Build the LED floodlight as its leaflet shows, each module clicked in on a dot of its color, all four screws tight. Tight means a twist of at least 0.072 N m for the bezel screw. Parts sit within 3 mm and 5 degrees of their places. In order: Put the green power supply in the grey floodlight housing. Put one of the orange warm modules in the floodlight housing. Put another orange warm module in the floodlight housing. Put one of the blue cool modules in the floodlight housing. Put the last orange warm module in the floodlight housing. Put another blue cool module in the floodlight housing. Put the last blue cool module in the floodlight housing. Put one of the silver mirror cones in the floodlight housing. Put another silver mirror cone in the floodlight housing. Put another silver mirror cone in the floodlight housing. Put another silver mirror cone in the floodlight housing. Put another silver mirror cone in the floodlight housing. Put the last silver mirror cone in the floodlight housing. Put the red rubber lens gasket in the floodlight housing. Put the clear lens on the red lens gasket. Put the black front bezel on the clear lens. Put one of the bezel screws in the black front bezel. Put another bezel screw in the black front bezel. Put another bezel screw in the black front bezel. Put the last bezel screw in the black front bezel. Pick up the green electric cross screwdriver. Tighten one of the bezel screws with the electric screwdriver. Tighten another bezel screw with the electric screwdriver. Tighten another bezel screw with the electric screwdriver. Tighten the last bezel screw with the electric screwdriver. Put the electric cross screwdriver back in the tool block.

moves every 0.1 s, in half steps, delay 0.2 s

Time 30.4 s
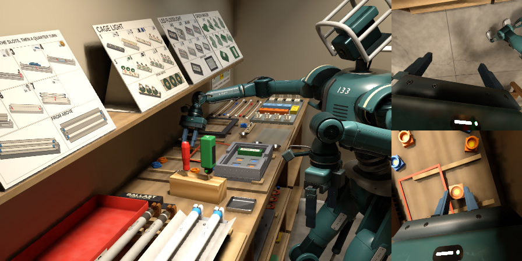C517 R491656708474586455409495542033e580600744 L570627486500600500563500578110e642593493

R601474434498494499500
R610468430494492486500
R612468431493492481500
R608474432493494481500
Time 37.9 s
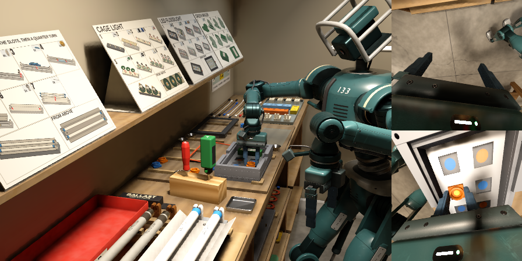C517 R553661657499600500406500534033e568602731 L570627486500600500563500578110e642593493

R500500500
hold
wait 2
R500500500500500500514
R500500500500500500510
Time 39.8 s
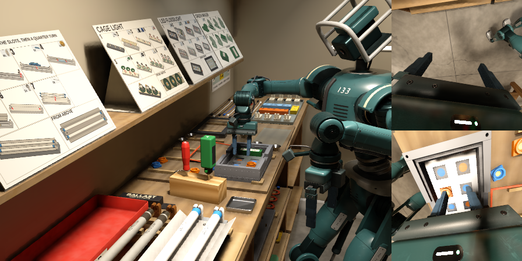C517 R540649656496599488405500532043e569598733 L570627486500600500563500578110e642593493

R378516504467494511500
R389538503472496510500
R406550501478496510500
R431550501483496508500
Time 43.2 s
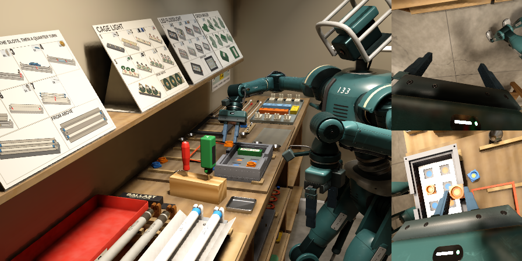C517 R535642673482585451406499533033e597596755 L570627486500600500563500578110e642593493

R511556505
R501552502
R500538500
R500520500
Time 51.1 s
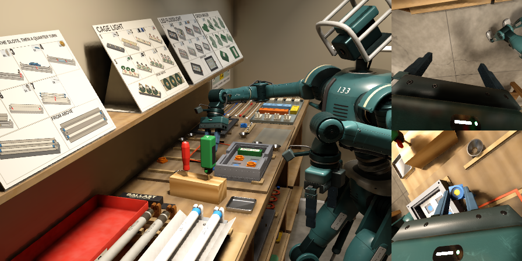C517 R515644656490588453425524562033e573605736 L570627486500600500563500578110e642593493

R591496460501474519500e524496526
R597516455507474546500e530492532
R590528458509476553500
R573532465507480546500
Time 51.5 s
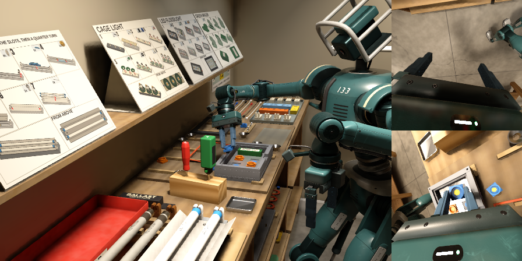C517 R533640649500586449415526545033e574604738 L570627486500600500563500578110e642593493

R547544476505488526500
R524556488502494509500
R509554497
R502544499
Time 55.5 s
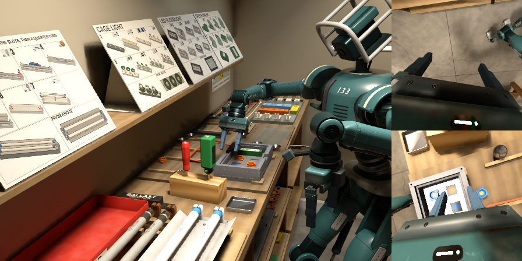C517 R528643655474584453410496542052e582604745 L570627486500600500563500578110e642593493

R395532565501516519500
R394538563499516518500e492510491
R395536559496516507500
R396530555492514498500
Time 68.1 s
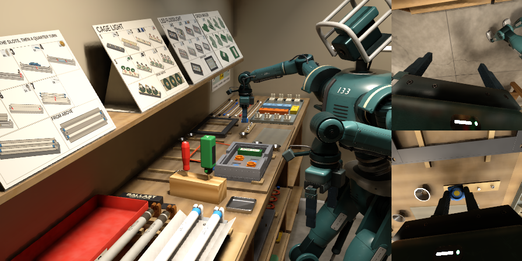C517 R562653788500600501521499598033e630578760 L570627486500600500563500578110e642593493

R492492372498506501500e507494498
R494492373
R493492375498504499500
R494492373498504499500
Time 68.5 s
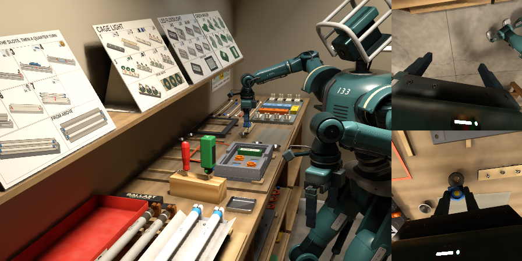C517 R561651760499600501524499597033e634575760 L570627486500600500563500578110e642593493

R494492373498504499500
R492492372498504499500
R491492374498506499500
R493492375
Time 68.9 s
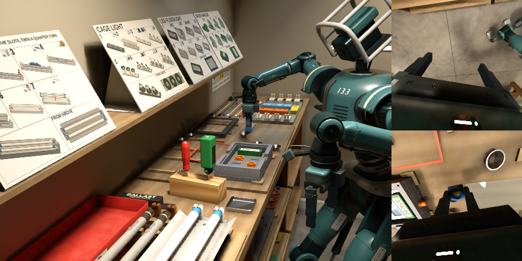C517 R560649733499600501527500596033e629577760 L570627486500600500563500578110e642593493

R496492374498504499500
R493492375498506499500e391576474
R493492377
R494492377500504500500
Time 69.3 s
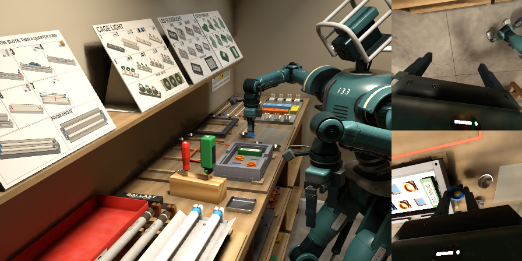C517 R559647705500600500530500595033e611590760 L570627486500600500563500578110e642593493

R495502390500506500500
R495514411
R496534443498502499500
R499550468
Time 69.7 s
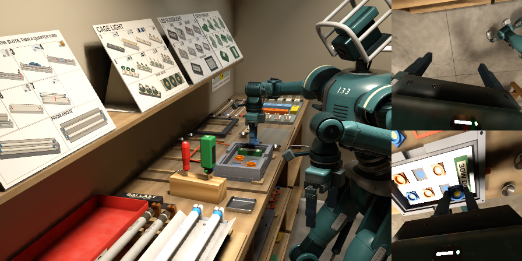C517 R558646679500600501533499594033e586606747 L570627486500600500563500578110e642593493

R501550488
R501538498
R500520500
R500506500
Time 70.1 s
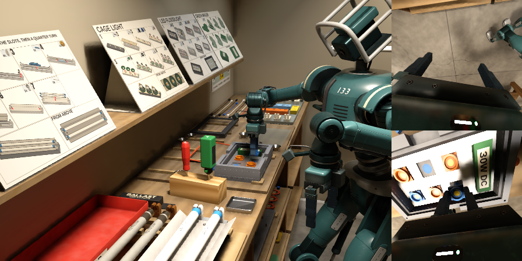C517 R558655671500600500534500594033e581613741 L570627486500600500563500578110e642593493

hold
hold
hold
R499506502
R499512502
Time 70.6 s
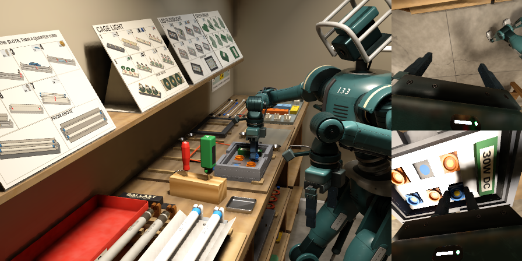C517 R558657671500600500534500594033e582613741 L570627486500600500563500578110e642593493

R502514501
R502514501
R500514500
R498512499
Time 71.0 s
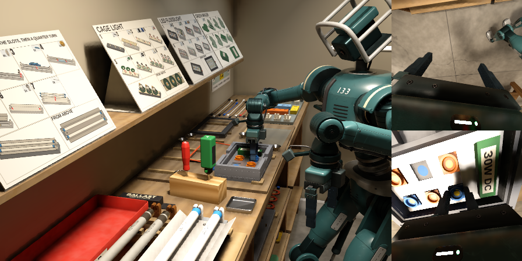C517 R558660671500600500534500594033e582614742 L570627486500600500563500578110e642593493

R500508500
hold
hold
R500500500
hold
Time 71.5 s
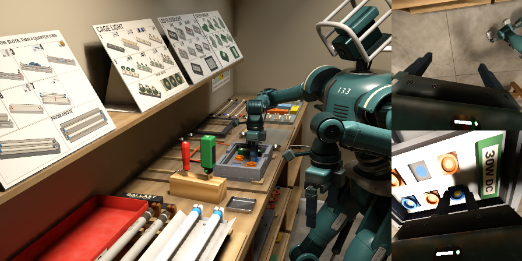C517 R558661671500600500534500594033e582614742 L571627486500600500563500578110e642593493

hold
hold
R500500500500500500515
R500500500500500500510
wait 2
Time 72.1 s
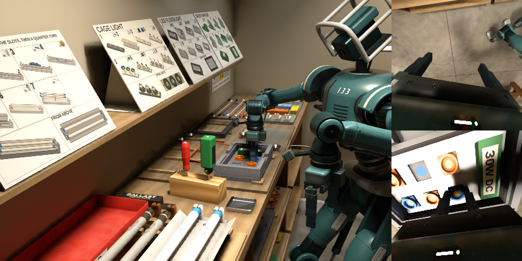C517 R558661671500600500534500594036e582615742 L570627486500600500563500578110e642593493

R500498500
R500492500
R498484499499498502500
R492476500
R478474498500494500500
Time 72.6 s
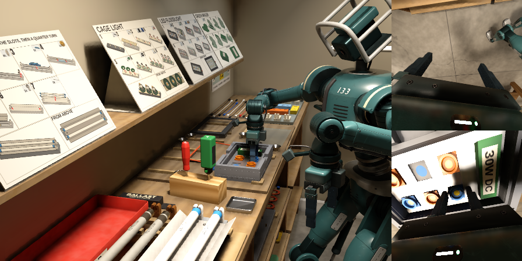C517 R558660671500600500534500594043e582614742 L570627486500600500563500578110e642593493

R448476493501488498500
R419476491500480500500
R395472490500474500500
R384470489500472500509
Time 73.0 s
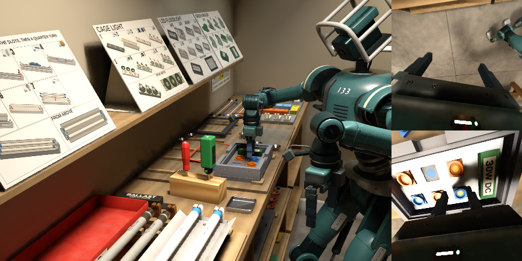C517 R552655670500600500529500596043e579613739 L571627486500600500563500578110e642593493

R383470488500472500500e447478447
R391478489501474502500e452464452
R411500490501478502500e466476461
R437526494499484502500
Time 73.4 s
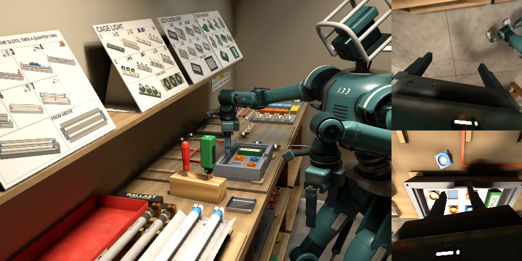C517 R528649667501600500509500600052e568610729 L570627486500600500563500578110e642593493

R467548499499492502500
R485556500
R496550499
R500536500
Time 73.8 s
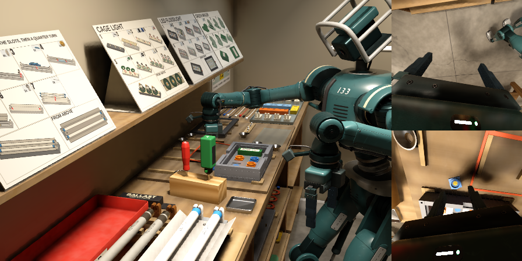C517 R514653666500600500497500600052e563609722 L570627486500600500563500578110e642593493

R500518500
hold
hold
hold
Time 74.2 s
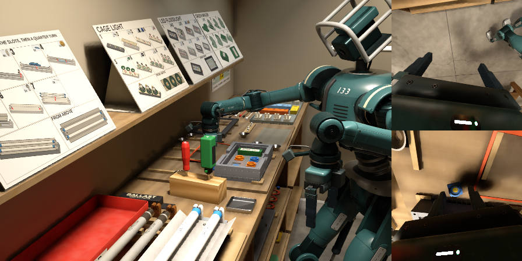C517 R513661666500600500497500600052e564612722 L570627486500600500563500578110e642593493

hold
R503508497
R504516493501498498500
R504520495
R501520498500500500460
R500514500500500500460
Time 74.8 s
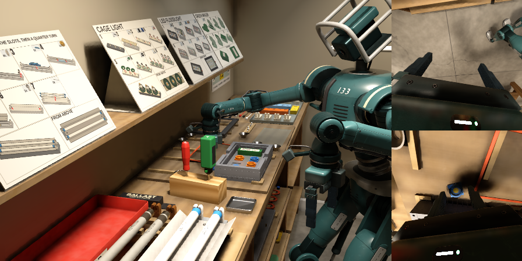C517 R514663665500600500497500600052e564613721 L570627486500600500563500578110e642593493

R500504500500500500460
R500500500500500500462
hold
hold
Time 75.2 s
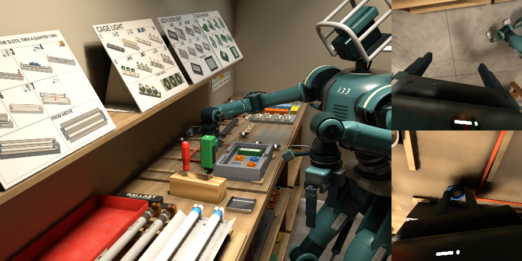C517 R514665664500600500496500600034e564614721 L570627486500600500563500578110e642593493

R500496500
R500482500
R500464500
R504436499
R513416498500504500500
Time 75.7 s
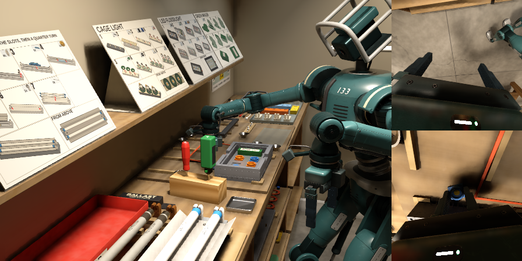C517 R514664665500600500496500600033e564613721 L570627486500600500563500578110e642593493

R548422493500522500500
R584446491500540500500e515476534
R595480490500548500500e522482540
R588510491499548498500e522498532
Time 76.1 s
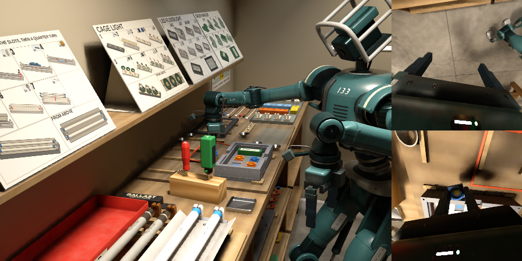C517 R519648664500600500504500600033e564608723 L570627486500600500563500578110e642593493

R562540493499530498500
R535556496
R515554498
R504542501
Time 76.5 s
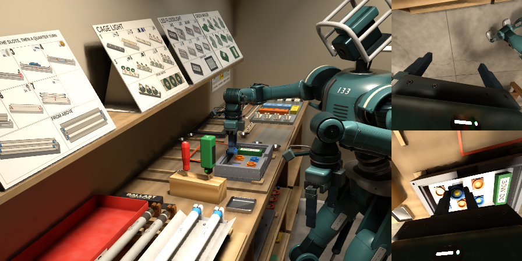C517 R536649662499600500534501594033e568607730 L570627486500600500563500578110e642593493

R500522500
hold
hold
R500500500
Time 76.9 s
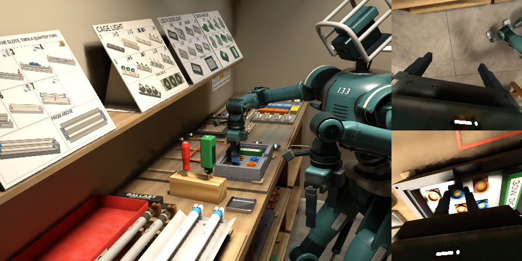C517 R538658662500600500534500594033e570610731 L570627486500600500563500578110e642593493

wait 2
R501504498
R503508497
R503512497
R501512498
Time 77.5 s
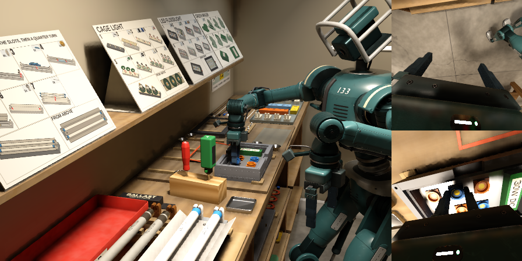C517 R538659662500600500534500594033e570611731 L570627486500600500563500578110e642593493

R500512500
R500510500
R500508500
hold
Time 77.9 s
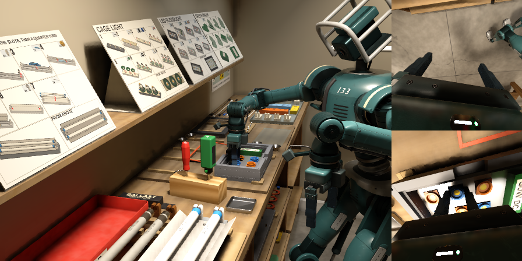C517 R539661662500600500534500594033e570612730 L570627486500600500563500578110e642593493

hold
R500500500
hold
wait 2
R498500499500500500514
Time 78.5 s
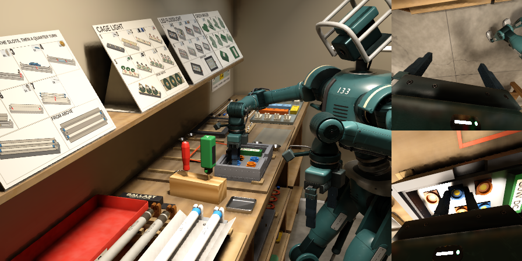C517 R539661662499600500534500594033e570612730 L570627486500600500563500578110e642593493

R498500499500500500510
hold
hold
R502498501
R502492501
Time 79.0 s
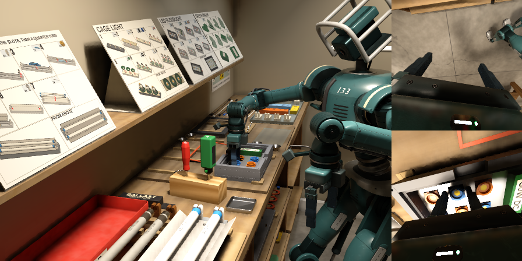C517 R538661662500600500534500594043e570612730 L570627486500600500563500578110e642593493

R500482500
R500472500
R502462507
R506450529500498500500
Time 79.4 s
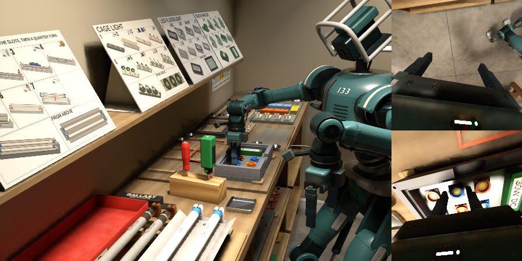C517 R539658662499600500534500594043e570611730 L570627486500600500563500578110e642593493

R512452558500496500500
R521474592500492500500
R524494616500492500521
R527500627501492498500
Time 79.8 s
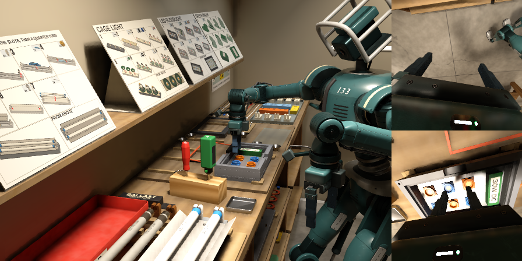C517 R540649671499600500532501595043e573606736 L570627486500600500563500578110e642593493

R527500627502490499500
R527500627502490501500
R527500627500490500500
R527500629500492500500
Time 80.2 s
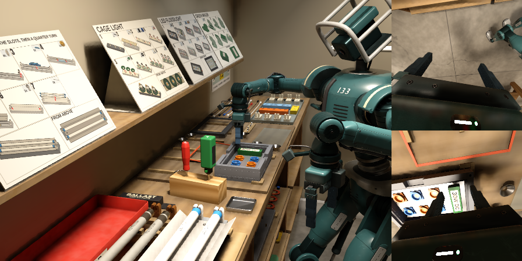C517 R546649698499600500525500597064e594599753 L570627486500600500563500578110e642593493

R527498627501492498500
R527498627502490499500
R527500627502490501500e572466504
R527500627500490500500e563472500
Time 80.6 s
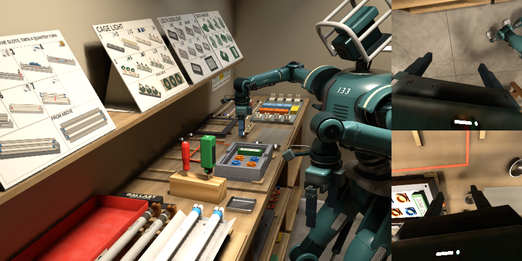C517 R552648726500600499519501598064e616587760 L570627486500600500563500578110e642593493

R525502622500490500500e547476497
R524506611502492499500e532484497
R520516594502494501500
R513536562500496500500
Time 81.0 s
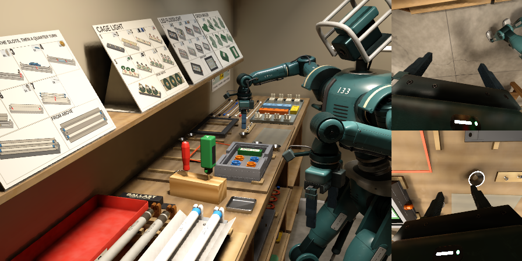C517 R557649753500600500512501599064e630580761 L571627486500600500563500578110e642593493

R506548535
R502546513502498501500
R501534502
R501516498
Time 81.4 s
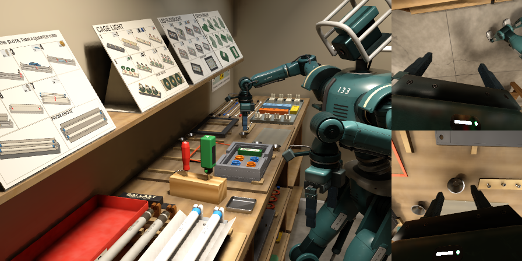C517 R559657766500600499509501600064e632579761 L570627486500600500563500578110e642593493

hold
hold
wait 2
R494508498
R490516497501500498500
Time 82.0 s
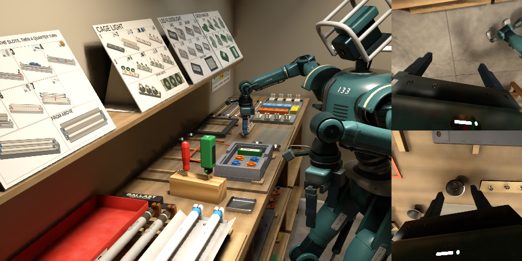C517 R559660765499600500509500600064e631580761 L570627486500600500563500578110e642593493

R492520498
R496520499500500500460
R500512500500500500460
R500504500500500500460
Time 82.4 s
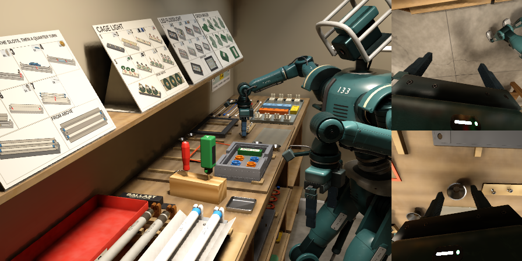C517 R558663765500600500509500600064e628581761 L570627486500600500563500578110e642593493

R500500500500500500460
R500500500500500500460
R500500500500500500490
R500498500500500500490
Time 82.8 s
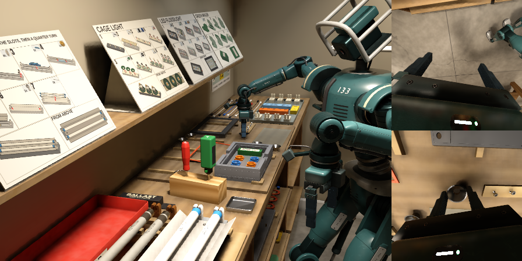C517 R558665765500600500509500600045e628581761 L570627486500600500563500578110e642593493

R500486500500500500490
R500470494
R498456472500496500500
R495450446498492499500
R491460416498488499500
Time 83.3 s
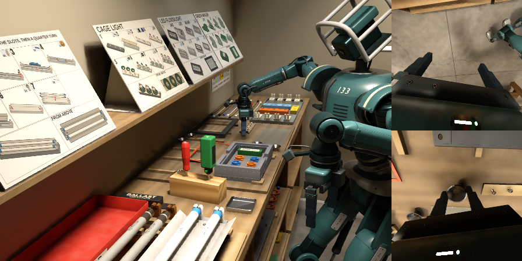C517 R558661765500600500509500600045e629581761 L570627486500600500563500578110e642593493

R489474390500484500500e485514502
R488482380500482500500
R488482380498484499500
R488482378498484499500
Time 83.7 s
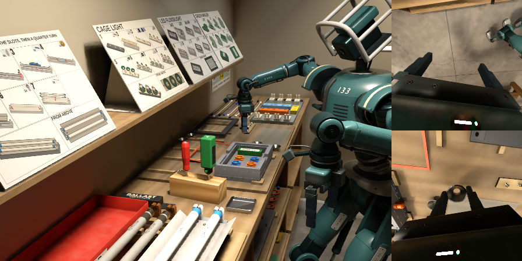C517 R556653747500600500500500600045e629581761 L570627486500600500563500578110e642593493

R488482378500482500500
R488482378500482500500
R488480378498482499500
R488482378498482499500
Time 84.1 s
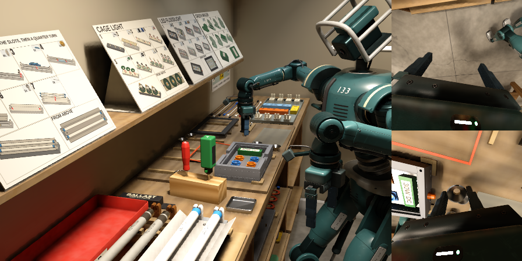C517 R554648721500600500487500599045e618586761 L570627486500600500563500578110e642593493

R488486378498484499500
R489492376500484500500
R488498378500482500500e391540432
R489506376498482499500e396532421
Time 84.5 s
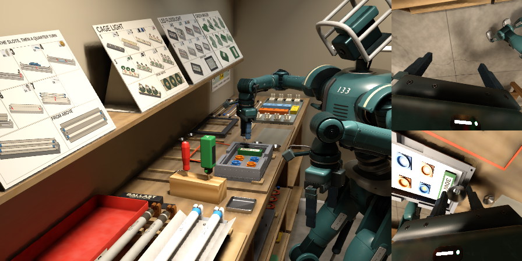C517 R552644694500600500474500596045e597597754 L570627486500600500563500578110e642593493

R488512378498482499500e405530412
R488516378499482502500e414530402
R489516382499484502500e427524401
R492520400500486500500
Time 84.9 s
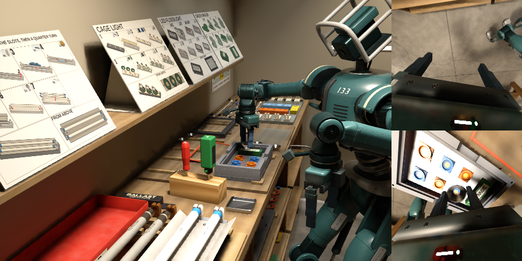C517 R550645667500600500461500592045e574605737 L570627486500600500563500578110e642593493

R492526421498488499500
R495530455
R498530485
R500520500
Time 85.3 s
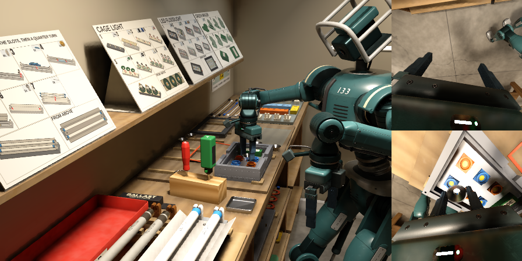C517 R548650645500600501451499587045e561610717 L570627486500600500563500578110e642593493

R499508502
hold
hold
hold
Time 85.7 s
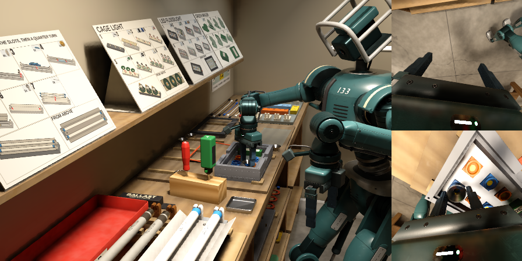C517 R548654642500600500450500587045e561612716 L570627486500600500563500578110e642593493

R502504501
R502510501
R502512501
R502512501
R500512500
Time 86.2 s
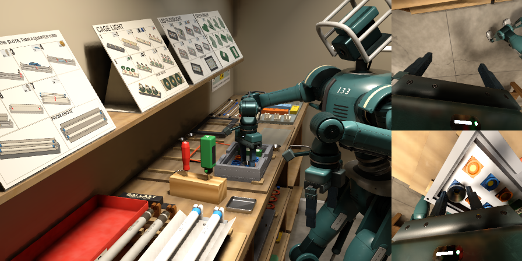C517 R548655643500600500450500587045e561612716 L570627486500600500563500578110e642593493

R500512500
hold
hold
R500500500
